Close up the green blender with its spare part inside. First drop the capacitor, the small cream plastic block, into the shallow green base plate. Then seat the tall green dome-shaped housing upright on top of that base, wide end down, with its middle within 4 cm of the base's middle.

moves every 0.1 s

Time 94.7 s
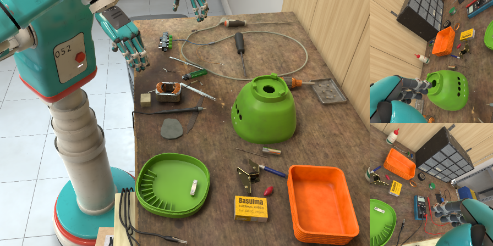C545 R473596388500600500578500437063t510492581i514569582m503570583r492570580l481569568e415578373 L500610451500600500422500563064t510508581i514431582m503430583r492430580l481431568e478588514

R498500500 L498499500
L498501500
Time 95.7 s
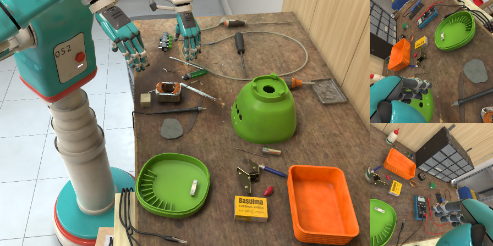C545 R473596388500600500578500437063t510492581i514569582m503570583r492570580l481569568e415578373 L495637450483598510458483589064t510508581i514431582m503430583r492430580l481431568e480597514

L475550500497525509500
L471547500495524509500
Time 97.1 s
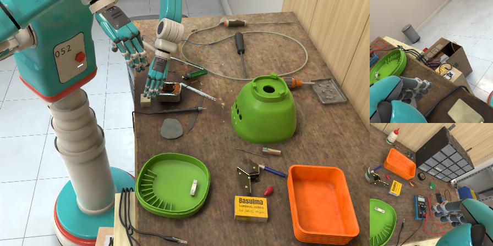C545 R473596388500600500578500437063t510492581i514569582m503570583r492570580l481569568e415578373 L473666450470595507512497599064t510508581i514431582m503430583r492430580l481431568e482611513

R488499486 L489514501t500493502i500504501m500502500r500505500l500503502
R480499478 L488521502t500496501m500505500
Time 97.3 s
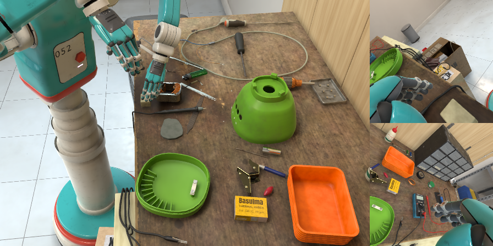C545 R470596384500600500578500437063t510492581i514569582m503570583r492570580l481569568e413579371 L470670451469595507512497599063t510504582i514433583m503431583r492433580l481433569e482613513

R475499472 L489524502t500493501i500504501m500502500l500502501
R473500469 L492522502t500486501i500507501m500503500
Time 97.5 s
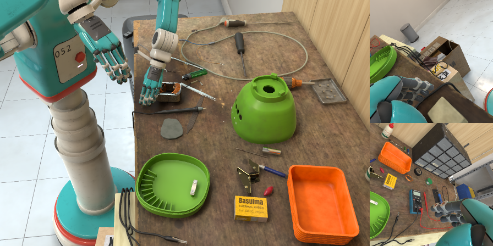C545 R465596378500600500578500437063t510492581i514569582m503570583r492570580l481569568e407580369 L468675451469595507512497599057t510501583i514435583m503434583r492435580l481435569e481616513

R474500470 L496516501t500499500i500501500m500501500r500505500l500504502
R480500476 L498508500t500495500i500504500m500504500r500506500l500504502
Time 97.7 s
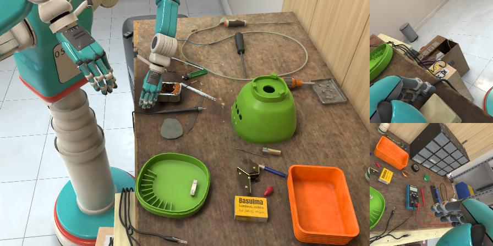C545 R460596371500600500578500437063t510492581i514569582m503570583r492570580l481569568e401583366 L468679451469595507512497599050t510496583i514438584m503435583r492437580l481436570e481619512

R486499484 Lt500503499i500501499m500505500l500502501
R492499492 Li500502499m500505500r500505500l500504501
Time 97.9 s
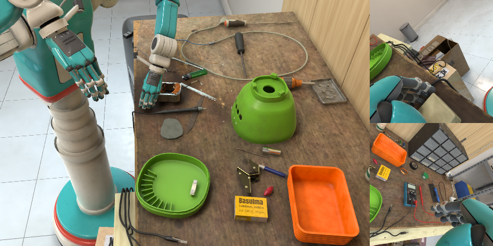C545 R458596368500600500578500437063t510492581i514569582m503570583r492570580l481569568e398584365 L468679451469595507512497599048t510496583i514440583m503438583r492440580l481438571e481619512

Lt500501499i500502499m500505500r500505500l500505501
Lt500498499i500504500m500505500r500505500l500506501
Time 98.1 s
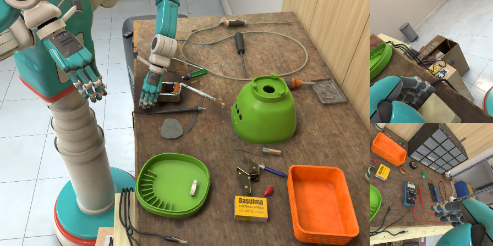C545 R457596368500600500578500437063t510492581i514569582m503570583r492570580l481569568e397585365 L468679451470595507512497599046t510497582i514441582m503441583r492444580l481442572e481619512

Lt500497500i500506500m500505500r500505500l500506500
Lt500495500i500506500m500505500r500505500l500505500
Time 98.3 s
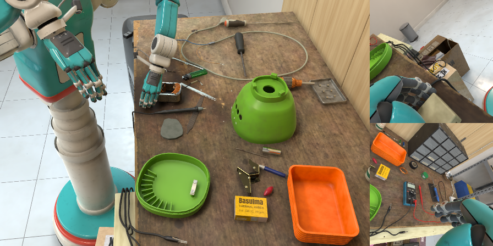C545 R458596368500600500578500437063t510492581i514569582m503570583r492570580l481569568e397585365 L468679451470595507512497599041t510495582i514445583m503444583r492446580l482446572e481619512

Lt500495500i500505500m500505500r500505500l500505500
Li500505500m500505500r500505500l500505500
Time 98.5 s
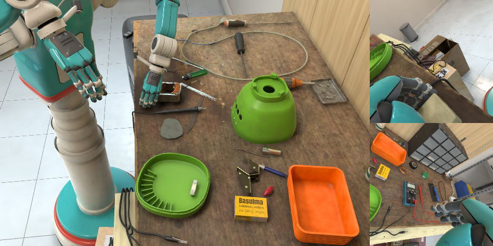C545 R458596368500600500578500437063t510492581i514569582m503570583r492570580l481569568e397585365 L468679451470595507512497599037t510493582i514446583m503447583r492449580l481449572e481619512

R498499501 Lt500501500i500501500m500505500r500505500l500505500
Lm500505500r500501500l500505500
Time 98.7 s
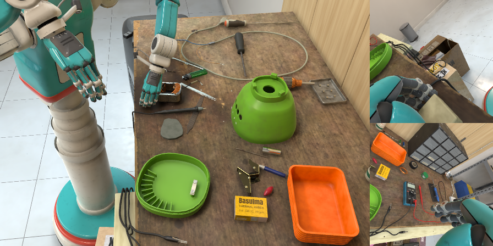C545 R457596368500600500578500437063t510492581i514569582m503570583r492570580l481569568e397585365 L468679451470595507512497599037t510495582i514447583m503449583r492452580l481452572e481619512

L498499501i500499500m500505500r500499500l500505500
Lt500490500i500504500m500501500r500501500l501500500
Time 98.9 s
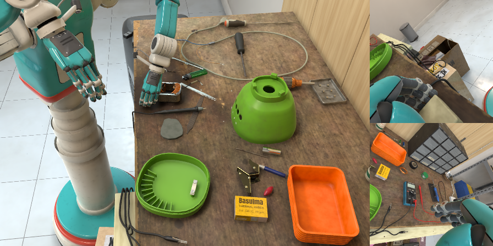C545 R457596368500600500578500437063t510492581i514569582m503570583r492570580l481569568e397585365 L468679451470595507512497599037t510496582i514447583m503451583r492451580l481455572e481619512

Lt501481497i500508499m500502499
L499500500t501474495i500512498m500504498r500503499
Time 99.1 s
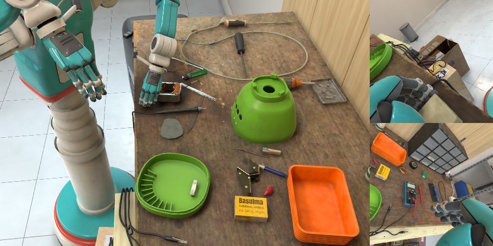C545 R457596368500600500578500437063t510492581i514569582m503570583r492570580l481569568e397585365 L468679451470595507512497599034t510493582i514448583m503449583r492451581l482453572e481619512

L499494499t501477495m500506498r500504499
L500485497t501477495i500514498m500509498l500501500
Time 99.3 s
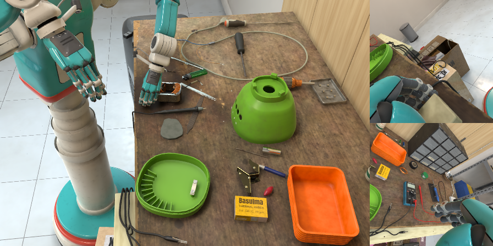C545 R457596368500600500578500437063t510492581i514569582m503570583r492570580l481569568e397585365 L468677451469595507512496599034t511492582i514448583m503449583r492451580l482453572e481619512

L502473492500499499500
L503462487500496500500
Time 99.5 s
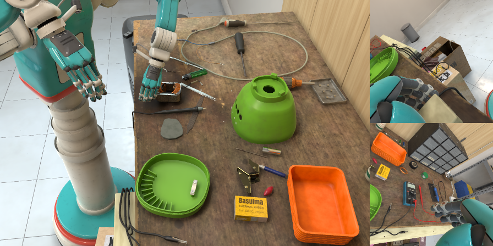C545 R457596368500600500578500437063t510492581i514569582m503570583r492570580l481569568e397585365 L468670449470595507511496599033t511493582i514449583m502450583r492452580l482454572e481616512

L506462477500495500500i499513497
L509473464500494500500e512523479
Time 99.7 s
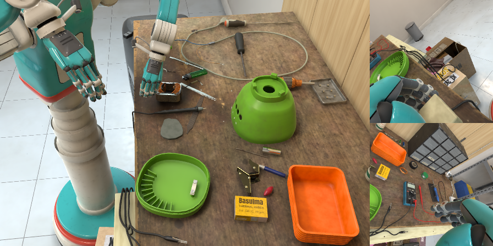C545 R457596368500600500578500437063t510492581i514569582m503570583r492570580l481569568e397585365 L470663443469595506507496600033t511493582i514449583m502450583r491452580l482454572e483616512

L512485454500493500500
L514495450500493500500
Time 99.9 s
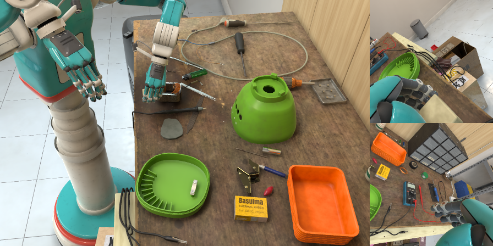C545 R457596368500600500578500437063t510492581i514569582m503570583r492570580l481569568e397585365 L473661432469595504501496600033t511493582i513449583m502450583r491452580l482454572e486623505

L514501449499493500500
L514503448499494499500t500476494
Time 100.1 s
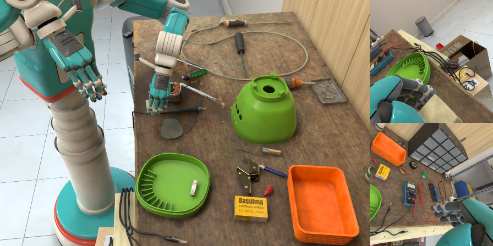C545 R457596368500600500578500437063t510492581i514569582m503570583r492570580l481569568e397585365 L476661421469595502497497600033t511493582i513449583m502450583r491452580l482454572e488630494

L514503448500494499500
L514503449500493500500
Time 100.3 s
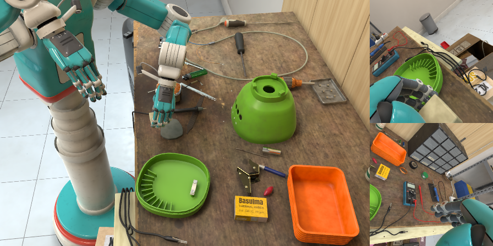C545 R457596368500600500578500437063t510492581i514569582m503570583r492570580l481569568e397585365 L479662410469595501492496600033t511493582i513449583m502450583r491452580l482454572e489634483

L515504449499493500500
L515505449499493499500
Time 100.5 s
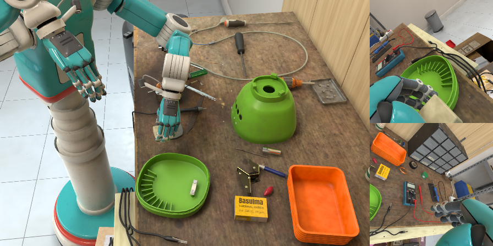C545 R457596368500600500578500437063t510492581i514569582m503570583r492570580l481569568e397585365 L483662399468595499487496599033t511493582i513449583m502450583r491452580l482454572e489636473

L514507451500493499500
L514510453500494499500
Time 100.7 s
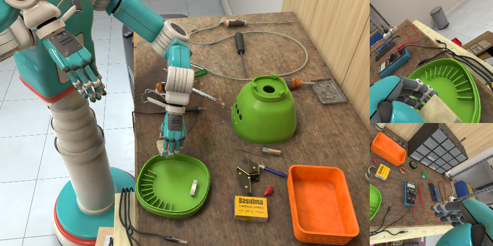C545 R457596368500600500578500437063t510492581i514569582m503570583r492570580l481569568e397585365 L486664388469595498482496598033t511493582i513449583m502450583r491452580l482454572e487635462

L512511460499495499500t499476494
L509509471499496499500
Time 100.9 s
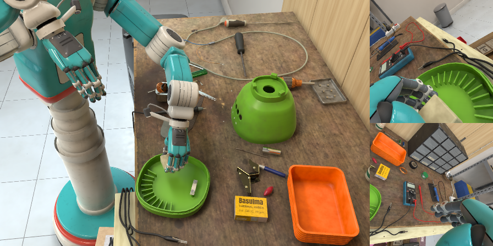C545 R457596368500600500578500437063t510492581i514569582m503570583r492570580l481569568e397585365 L488666380469595497479496598033t510493582i513449583m502450583r491452580l482454572e485634452

L506506483499497499500
hold
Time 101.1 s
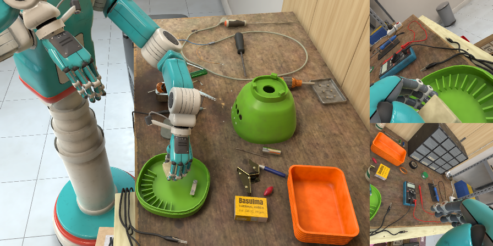C545 R457596368500600500578500437063t510492581i514569582m503570583r492570580l481569568e397585365 L489667376469595496477496597033t509493582i513449583m502450583r491452580l482454572e483632447

hold
hold
